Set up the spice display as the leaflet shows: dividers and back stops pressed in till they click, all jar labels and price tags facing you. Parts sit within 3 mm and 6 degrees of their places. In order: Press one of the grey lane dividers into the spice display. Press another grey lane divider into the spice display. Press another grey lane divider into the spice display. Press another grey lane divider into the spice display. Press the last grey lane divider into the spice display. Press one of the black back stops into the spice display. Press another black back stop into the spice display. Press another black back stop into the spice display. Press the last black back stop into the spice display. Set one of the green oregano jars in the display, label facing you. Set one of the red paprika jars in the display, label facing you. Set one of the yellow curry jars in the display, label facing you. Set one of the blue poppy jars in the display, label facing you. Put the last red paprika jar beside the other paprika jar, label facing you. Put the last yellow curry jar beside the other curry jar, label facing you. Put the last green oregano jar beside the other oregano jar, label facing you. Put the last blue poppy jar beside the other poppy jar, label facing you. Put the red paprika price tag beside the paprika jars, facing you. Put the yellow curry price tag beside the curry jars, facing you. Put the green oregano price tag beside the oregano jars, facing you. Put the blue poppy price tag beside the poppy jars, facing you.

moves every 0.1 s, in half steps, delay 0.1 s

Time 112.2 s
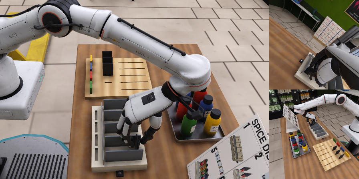C541 R514680393494600499401494485020t521546676i534587678m509587678r486557594l470556584e454595435

R497492500l500499501
R498482501
R498468501
R498460501
R494456509500496500500
R489460525501490502500
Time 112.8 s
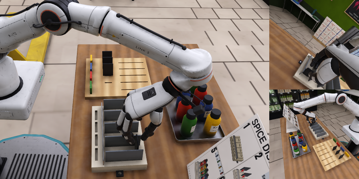C541 R514673393494600499401494484020t521546676i534587678m509587678r486557594l470555585e452592436

R484468546500482500500
R480482564500474500500
R475490578500468500500
R474496586501466502500
R474496586501466502500
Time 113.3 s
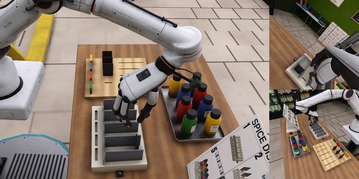C541 R510667409495600498408495462020t521546676i534587678m509587678r486557594l470555585e442577447

R474498589501464502500
R471496589500464500500
R472498587500464500500
R474498586501464502500
R472498587501464502500
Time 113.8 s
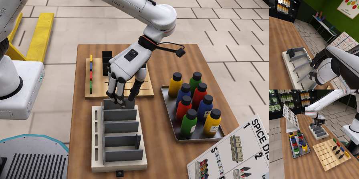C541 R502667435496600496428494430020t521546676i534587678m509587678r486557594l470555585e430566460

R471496586500466500500
R471498586501466502500
R471498586501464502500
R471498586501464502500
R474498586503464500500
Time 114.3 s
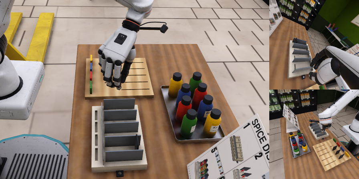C541 R496667457497600494453493412020t521546676i534587678m509587678r486557594l470555585e418560469

R474498586503464500500
R473498585503466500500
R473498582503466500500
R475500581503466500500
R475500578503466500500
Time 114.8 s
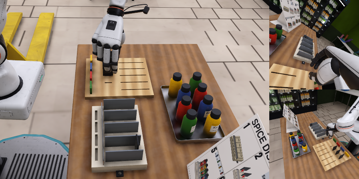C541 R488667482499600494488494401020t521546676i534587678m509587678r486557594l470555585e409558474

R476502575503468500500
R478504568503472500500
R483514555503476500500
R487530539503482500500
R492542523503490500500
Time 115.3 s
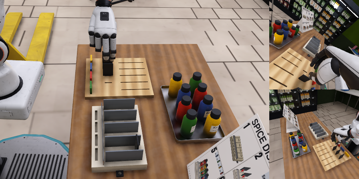C541 R483671500500600494513494401020t521546676i534587678m509587678r486557594l470555585e405557478

R496542508
R499540498
R499534496502500499500
R499528496
R499520498
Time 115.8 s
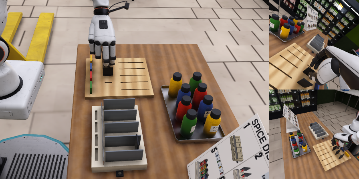C541 R483681501500600494515494401020t521546676i534587678m509587678r486557594l470555585e409560482

R498512497
hold
hold
R500498497
hold
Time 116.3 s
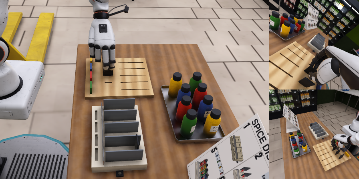C541 R483683501500600494515494401020t521546676i534587678m509587678r486557594l470555585e409560482

hold
hold
R499498496
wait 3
Rt500505500i500496500m500495500
hold
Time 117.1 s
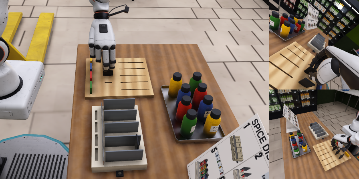C541 R483683501500600494515494401020t521546676i534587678m509587678r486557594l470555585e409560482

Ri500496500m500495500
Rt500504500i500496500m500495500
Rt500504500i500496500m500495500
Rt500504500i500495500m500495500
Rt500504500i500495500m500494500
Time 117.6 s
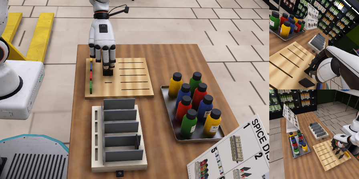C541 R483683501500600494515494401005t521553677i534580678m509578678r486557594l470555585e409560482

Rt500499500i500495500
Rt500505498i499498499m500498498
Rt501516494i498495497m499494496r500501497l501500497
Rt503527490i498492496m499491494r500500496l501501496
Rt503527490i498489496m499488494r500500496
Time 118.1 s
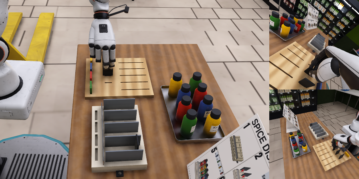C541 R483683501500600494515494401000t521555676i533577677m509576678r486557592l470556583e409560482

Ri498488496r500500496l501501496
R499494498i497488495r500500496
R499486498r500500496l500501497
R499474498r500501496l500501497
R500464497
